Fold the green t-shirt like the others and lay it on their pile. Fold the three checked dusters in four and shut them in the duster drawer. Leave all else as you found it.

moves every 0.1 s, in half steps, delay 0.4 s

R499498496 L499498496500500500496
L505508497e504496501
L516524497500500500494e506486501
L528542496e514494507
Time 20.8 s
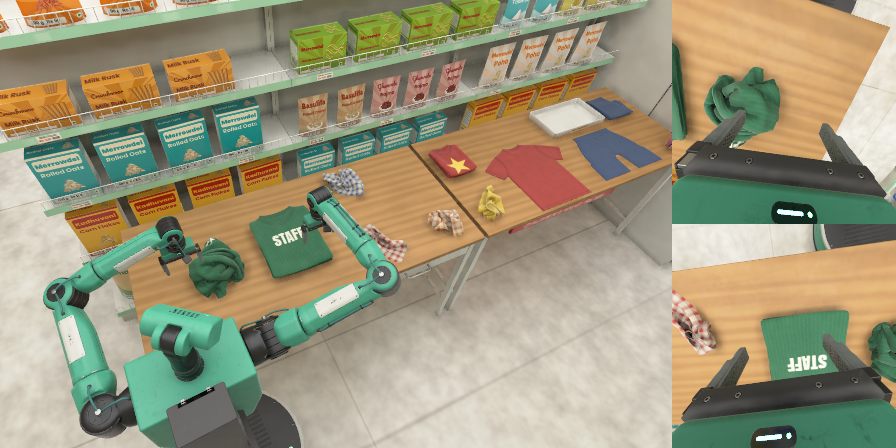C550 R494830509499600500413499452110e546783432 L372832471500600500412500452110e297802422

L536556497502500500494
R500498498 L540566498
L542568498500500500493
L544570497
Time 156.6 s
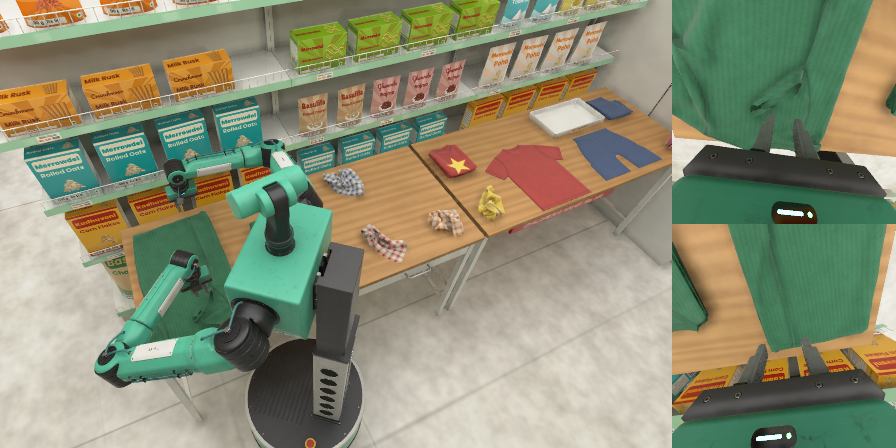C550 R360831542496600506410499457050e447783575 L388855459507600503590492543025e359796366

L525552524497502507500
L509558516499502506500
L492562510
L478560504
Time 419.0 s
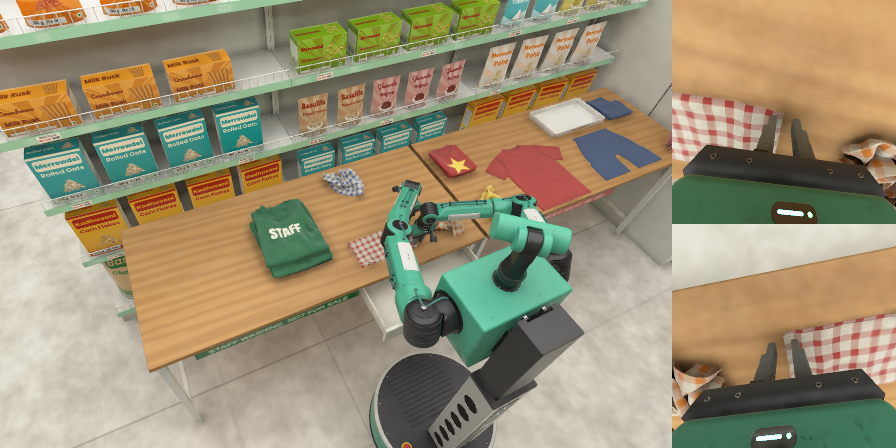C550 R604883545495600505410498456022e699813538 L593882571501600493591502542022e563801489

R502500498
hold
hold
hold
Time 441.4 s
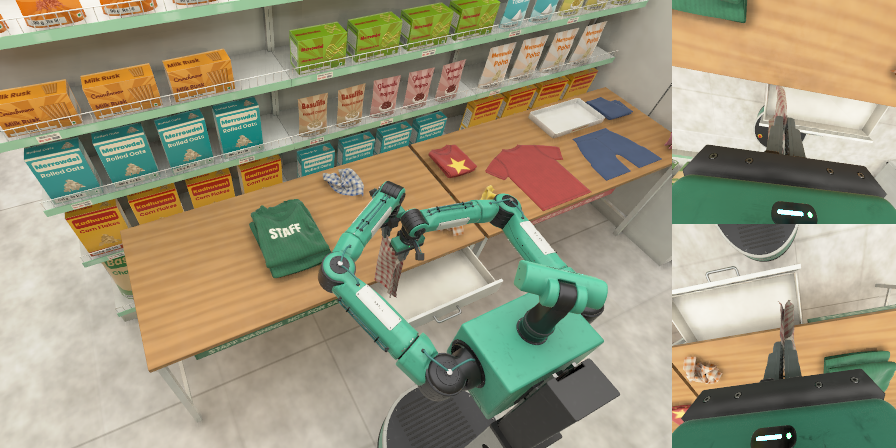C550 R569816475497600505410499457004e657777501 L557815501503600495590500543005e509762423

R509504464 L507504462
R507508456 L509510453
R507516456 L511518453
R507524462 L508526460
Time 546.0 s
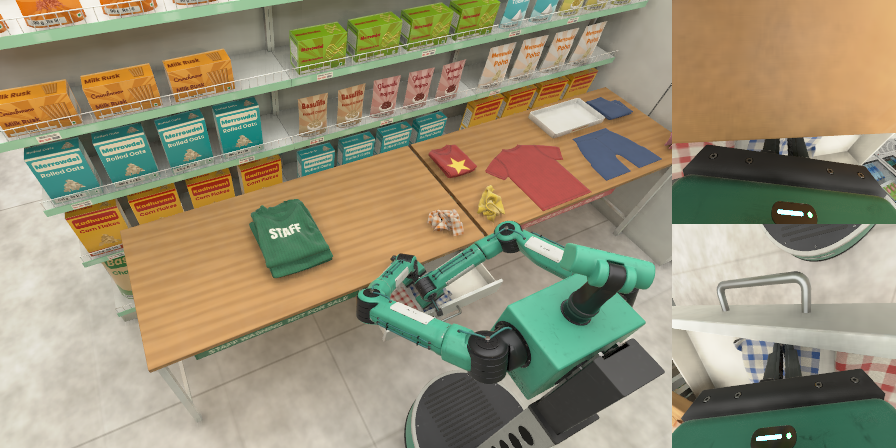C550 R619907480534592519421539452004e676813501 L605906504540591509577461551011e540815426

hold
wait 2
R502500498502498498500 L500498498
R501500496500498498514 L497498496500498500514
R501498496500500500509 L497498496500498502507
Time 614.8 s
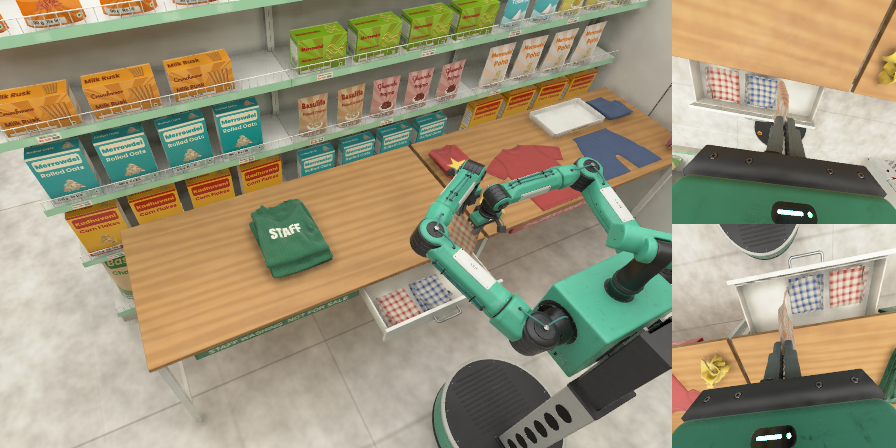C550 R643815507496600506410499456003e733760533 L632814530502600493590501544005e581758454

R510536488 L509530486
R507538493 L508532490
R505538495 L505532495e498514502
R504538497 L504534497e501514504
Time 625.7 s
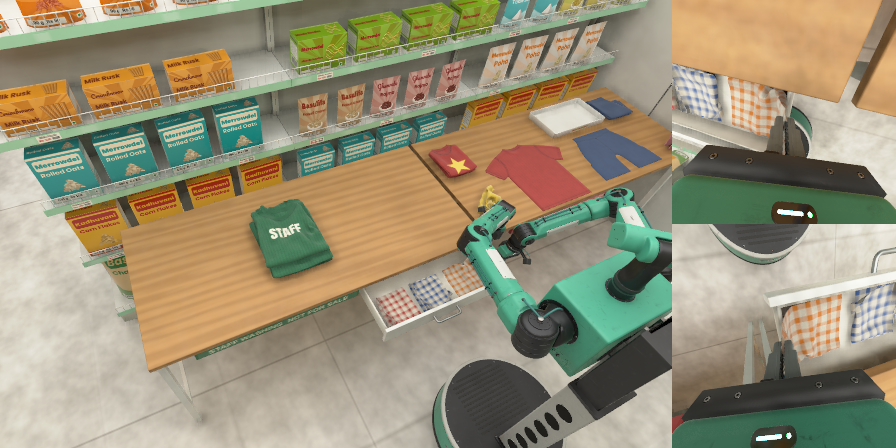C550 R689885517475597494413475457003e788797534 L678883541481597483588524540005e633796482

hold
hold
R493490493502500498500 L493490493
R484480489501500496500 L484480491502500498500
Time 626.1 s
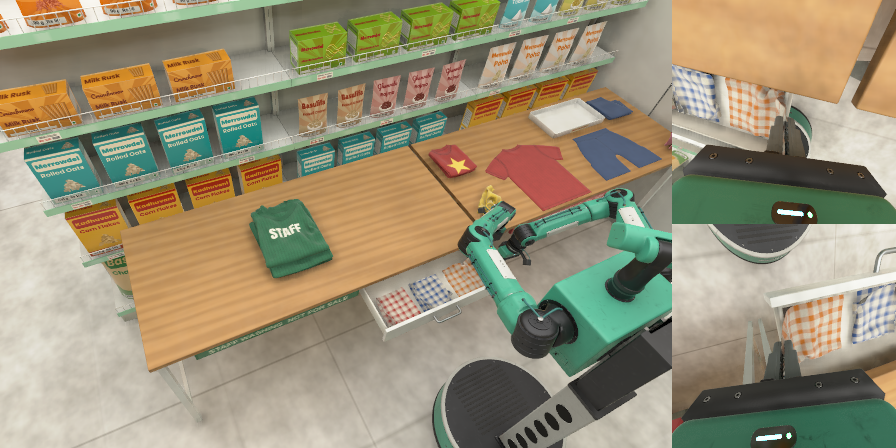C550 R689887517474596494413474457003e788798533 L679884541481597483588524540005e634797482

R475472487503500493500 L477472488503500493500
R471466485503500493500 L473468487503498493500
R468464484503500493500 L469464486503498493500
R470464484503500493500 L470464484503500493500
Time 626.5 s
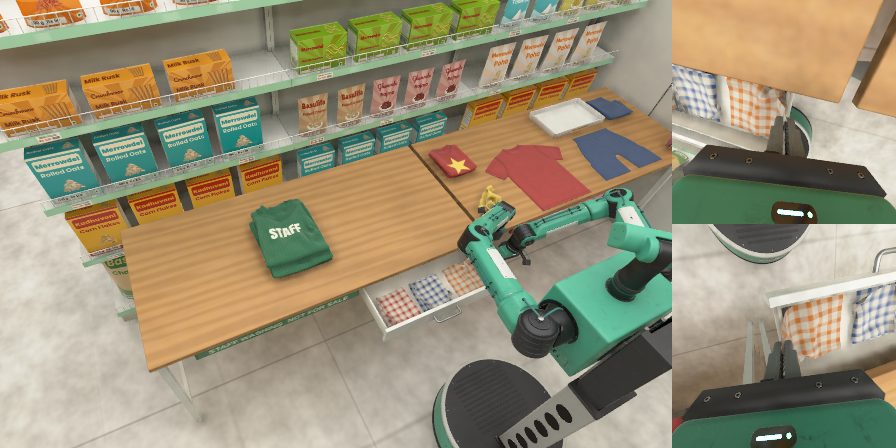C550 R689886516475597495413475457003e787798534 L678883540481597484588524540005e633796482

R470466484504500491500 L471464485503500493500
R468466484504500491500 L471466485503500493500e457476488
R468466484503500493500e451480508 L471466485503500493500
R470464484503500495500e456478507 L471466485503500493500
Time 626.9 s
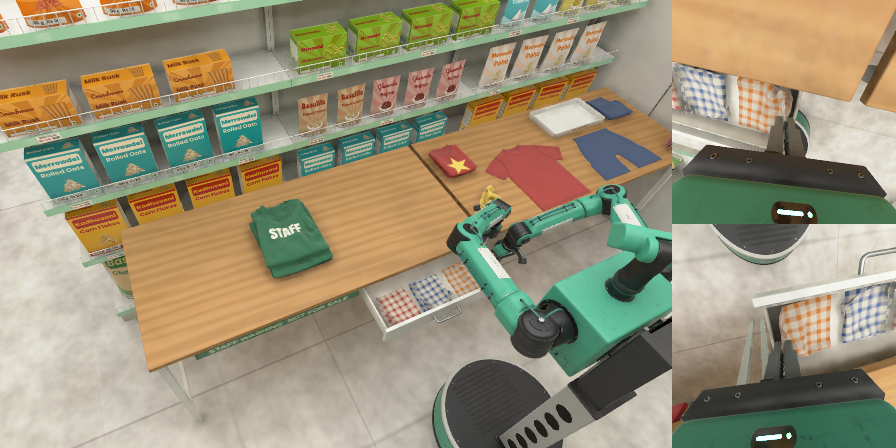C550 R682879514480598496412480457003e780795536 L672877538486598486589519541005e622792480

R470464484501502496500e458480504 L471466485501498496500
R470464484501500496500 L469464486501498496500
R469464486503500495500 L468466484501500496500
R469464486503500495500 L468468484501500496500
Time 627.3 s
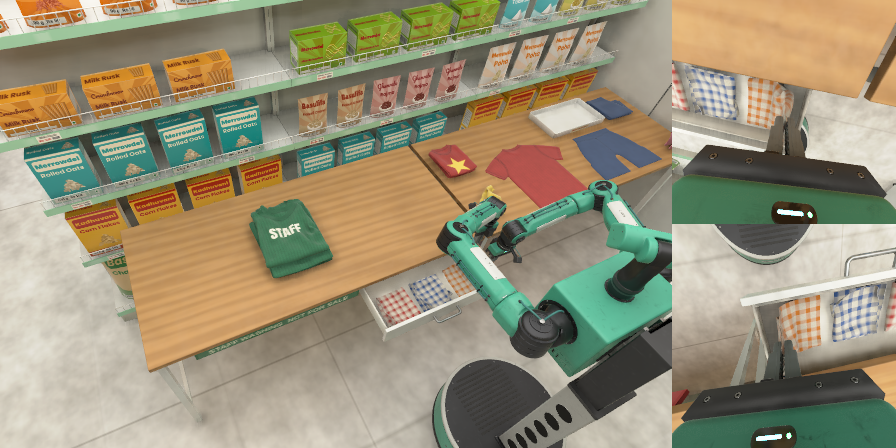C550 R676872511485599499411486456003e770792538 L666869535491599488590513541005e611786477

R469464486503500495500 L467466486503500495500
R469466486503500495500 L467466486503500495500
R469464486503500495500 L467466486501500496500
R469464486501500496500 L469466486501500496500e467480478
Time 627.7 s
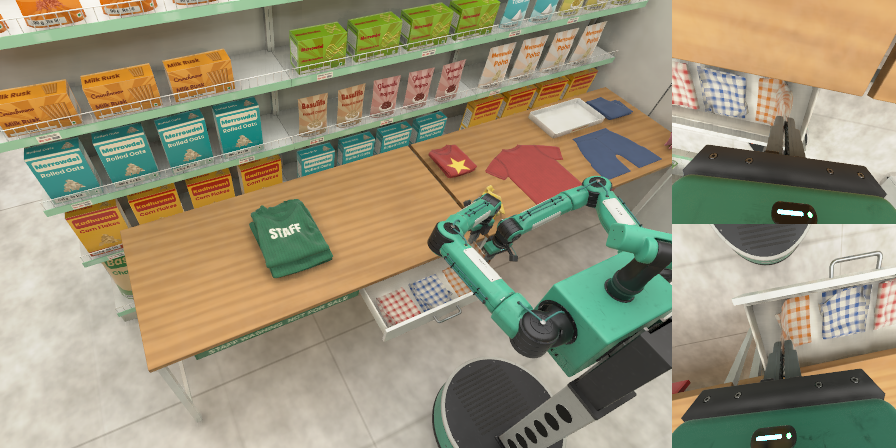C550 R669864508489599501411490456003e761787538 L659862533494599489590510542005e602782473

R469464488501502496500 L467466486501498496500
R469466488503500495500 L467468486501498496500
R469468488503500495500 L467470486501500496500
R467468488 L467468488503500495500
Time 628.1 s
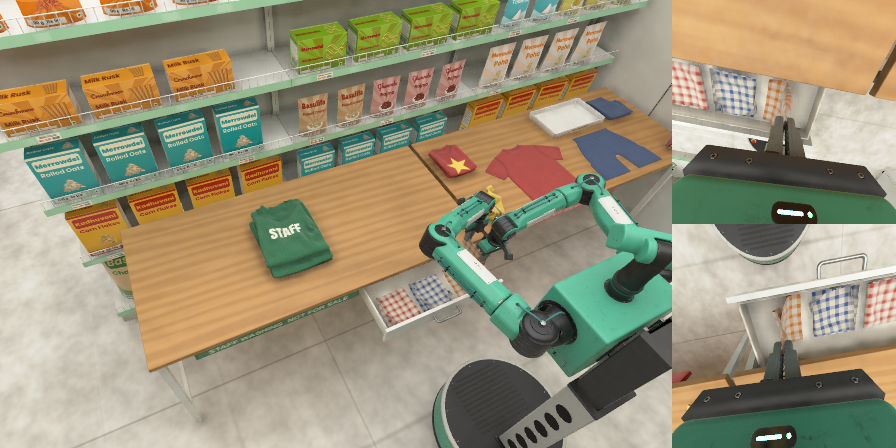C550 R663857505492600502410494456003e752783538 L652855530498600491591506542005e594779468

R469466486502500498500 L469468488
R469466488501500496500 L471466489502500498500
R474466491 L474466493
R478468494e476480493 L478470494
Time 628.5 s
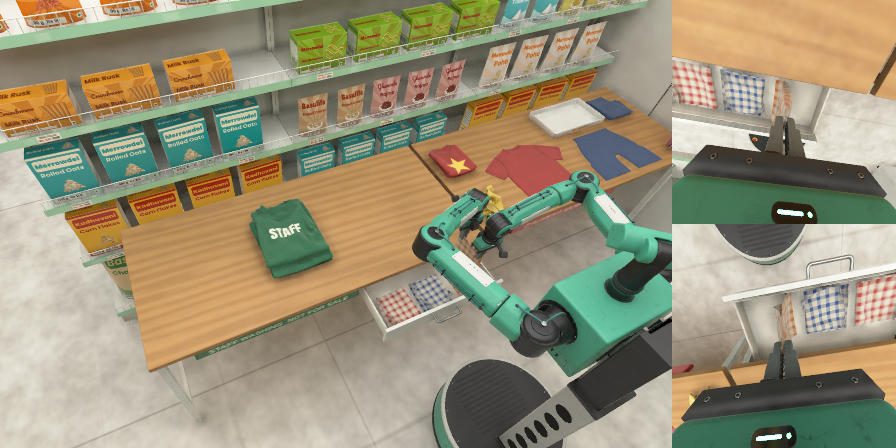C550 R655850503495600504410497457003e743779537 L644849528501600492591503542005e586775462

R487474496 L485478495
R493482497 L491484496
R497490496
hold
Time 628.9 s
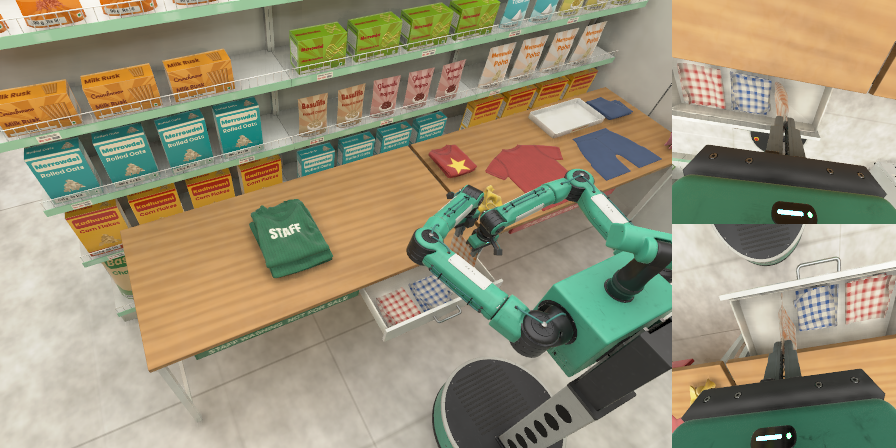C550 R649844501497600504410499457003e735776535 L639843526502600494591500542005e581772457

hold
hold
hold
hold
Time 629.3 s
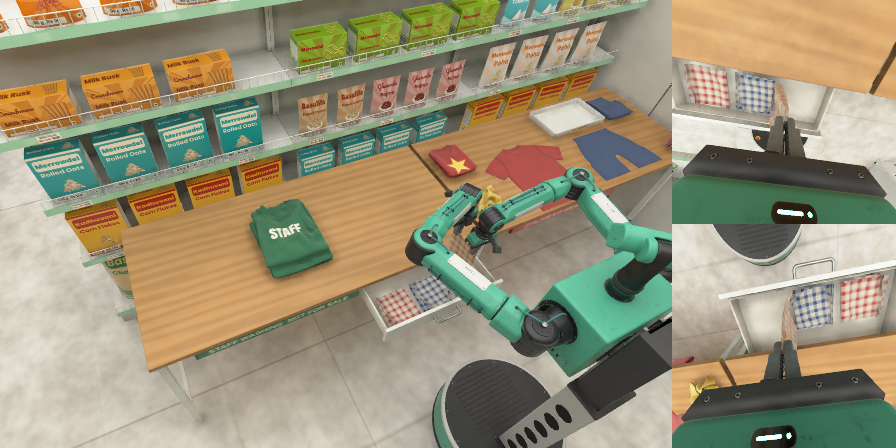C550 R647840501497600504410499457003e733773534 L636840526502600493591501543005e579771455

R504498499 L504498499
hold
R504498499
hold
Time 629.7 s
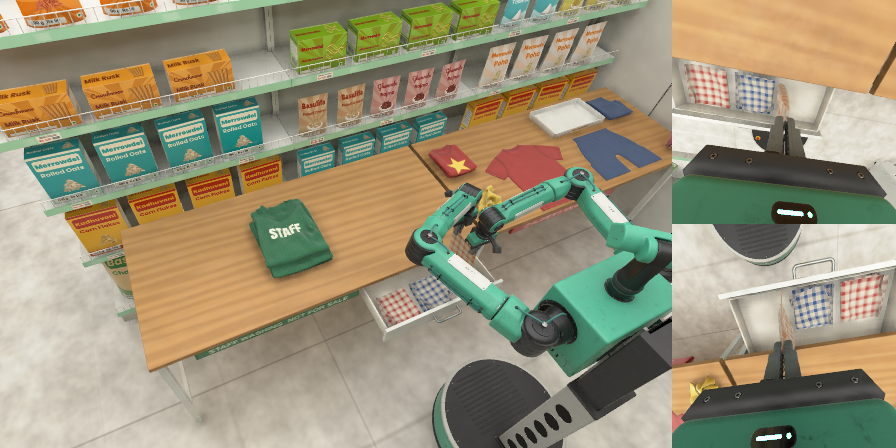C550 R647840501497600504410499457003e733773534 L636840526502600493590501543005e579771455

hold
hold
hold
hold
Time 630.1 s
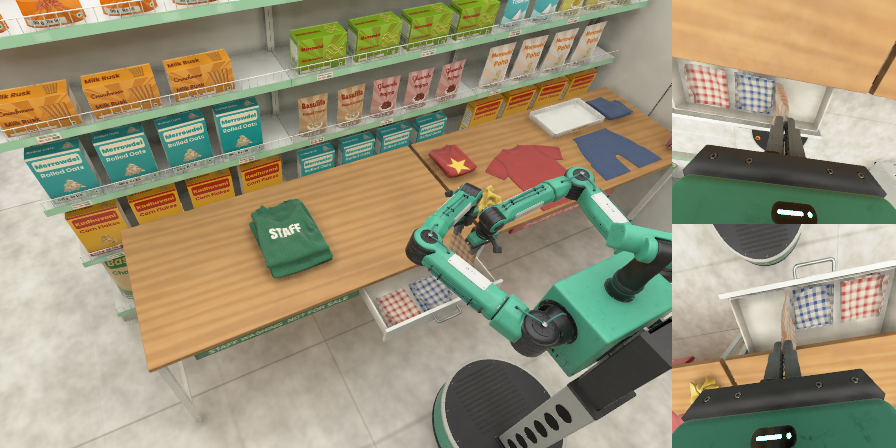C550 R647840501497600504410499457003e734773534 L636840526502600493590501543005e579771455

hold
hold
hold
hold
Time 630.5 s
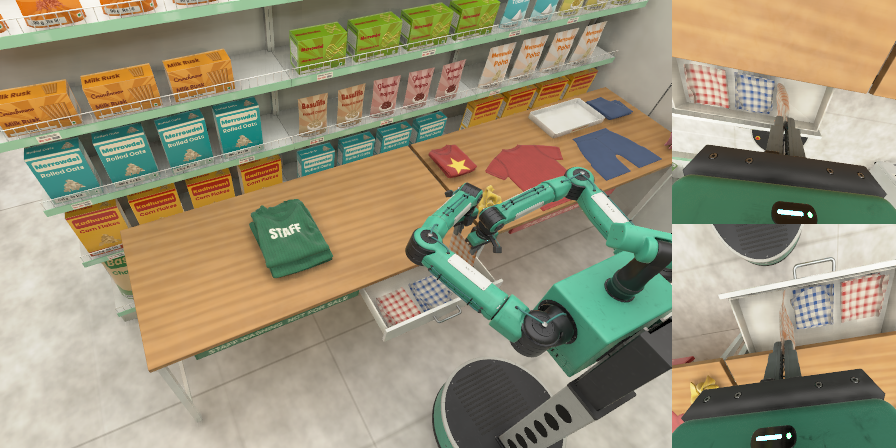C550 R647840501497600504410499457003e734773534 L636840526502600493591501543005e579771455

hold
hold
hold
R498508500 L498508500
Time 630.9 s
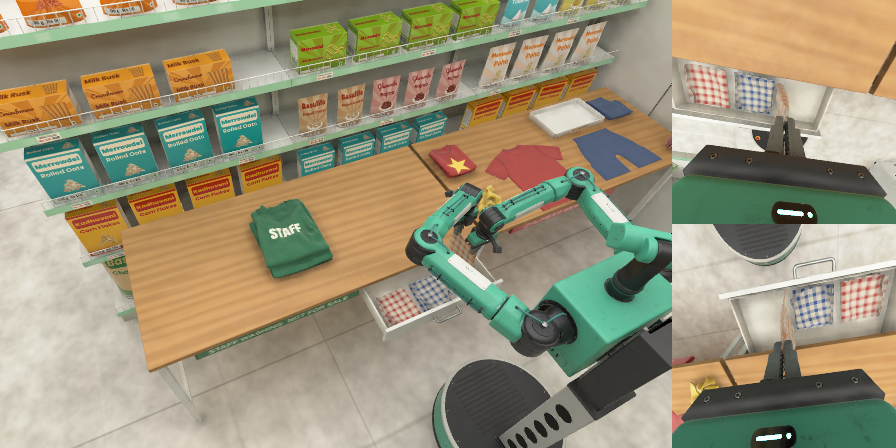C550 R647840501497600504410499457003e734773534 L636840526502600493591501543005e579771455

R493518504 L496518501e503508504
R491528504 L496532503e503514504
R495532507502500502500 L499538504e508520509
R513528512501500504500 L514532507498500502500
R529520515497500507500 L529520513497500505500
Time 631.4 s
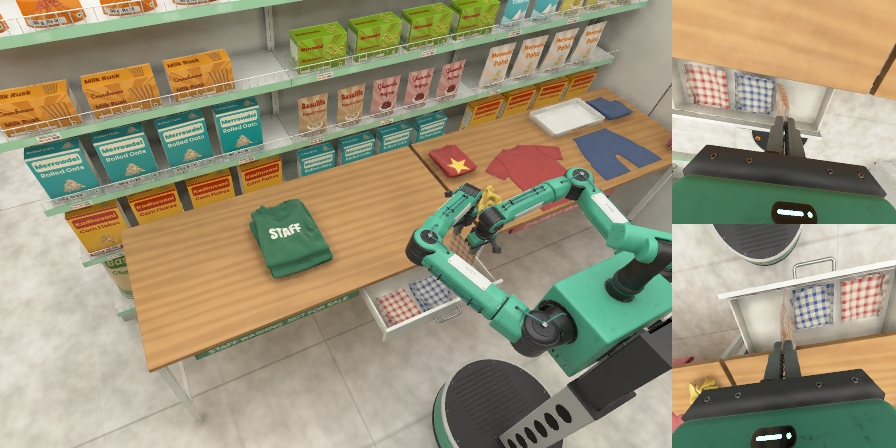C550 R647841501497600504410499457003e733773534 L636841526502600493590501543005e579771455

R538514517498500509500e547508513 L538514515497500507500
R540516515497500507500 L540516515499502506500
R537514513497500505500 L537516513499500506500
R535518511497500505500 L535518513497500505500
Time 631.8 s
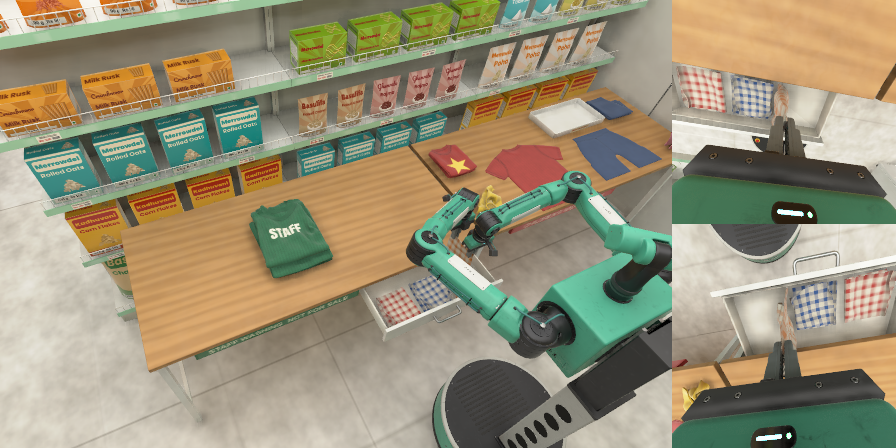C550 R647848504496600504410498457003e734778535 L637848528501600492590502543005e581774457

R533522512499500504500 L533520512497500505500
R531526512499500504500 L533524512499500504500
R529528511497498505500 L533526510499500504500e540510527
R528530509497498505500 L531526510499500504500
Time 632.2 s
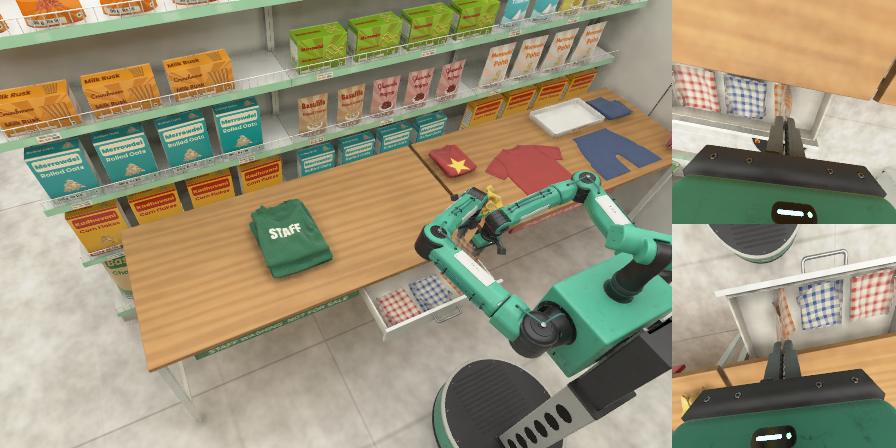C550 R654851507491600502410493457003e745780537 L644852531497600491590506542005e589776464

R531528510499500504500 L531524510499500504500
R531528510499500504500 L530526508499500504500
R530528508 L530526508499502504500
R531528510498500502500e536512499 L531526510499502504500
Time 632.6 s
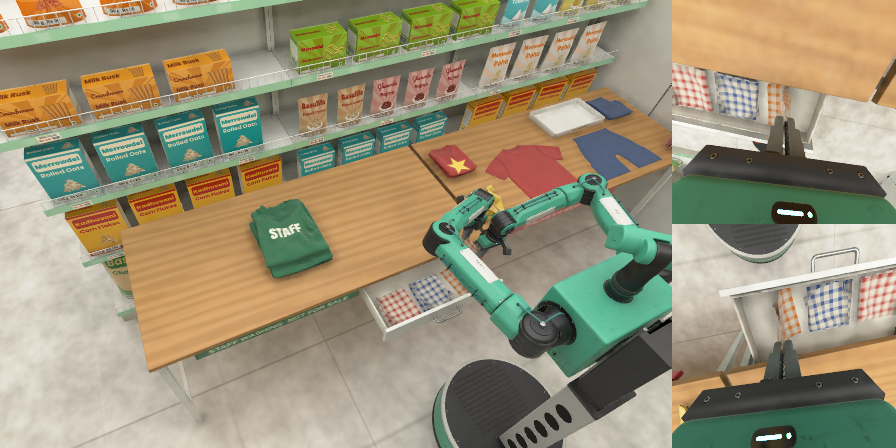C550 R661857509487599500411489456003e754784538 L651857534494599489590510542005e597779470

R531528510499500504500e536510497 L533526510
R531526510499500504500 L533524510500500502500
R532526508 L532526508499500504500
R531526510498500502500 L530526508499500504500
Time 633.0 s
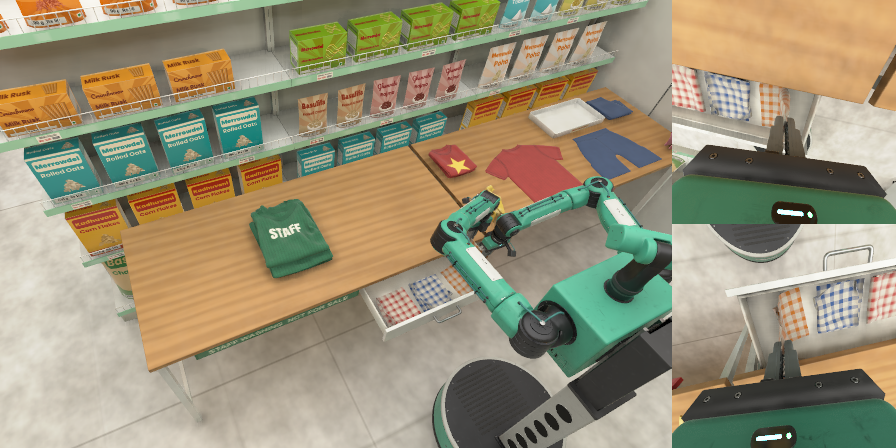C550 R668864512484599499411485456003e762788538 L658864536490599487590514541005e605782474

R531526512499500504500 L529524511499500504500
R531528510497500505500 L529524511499500504500
R530528508497500505500 L530524508499500504500
R528526507499500504500 L530526508499500504500
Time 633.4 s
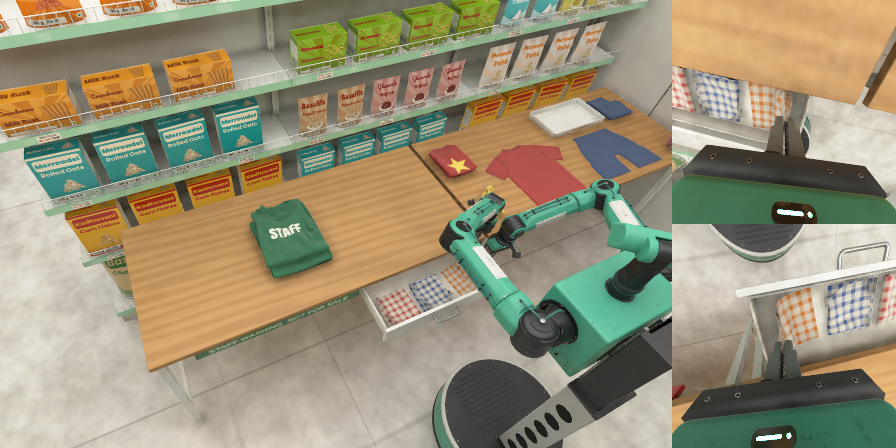C550 R675870515482598498412483457003e770790538 L666870539488598486590517541005e614786478

R528528507499500504500 L526528507499500504500
R524528507499500504500 L522530508499500504500
R522530506499500504500 L519528504
R517528503 L517524503500500502500
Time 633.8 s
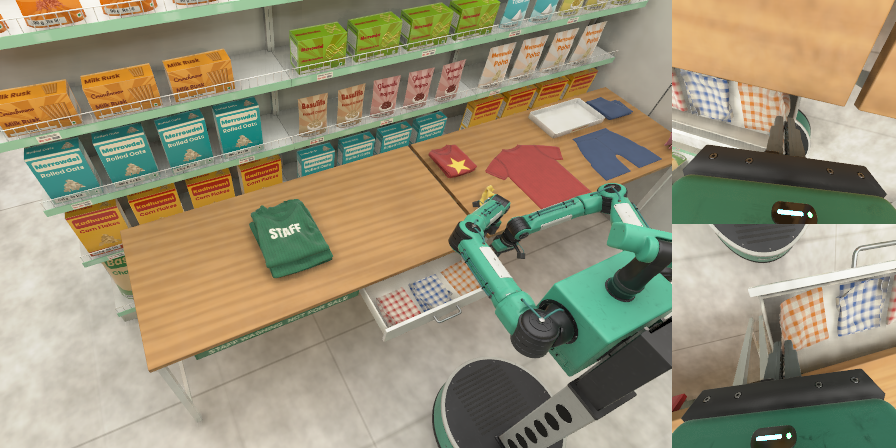C550 R681875517479598496412479457003e779794536 L671875541485598485589520540005e624791480

R513520502e508506498 L512518500500502502500
R506514499e502502500 L508514498
R502506498e502502500 L502506498500500502500
hold
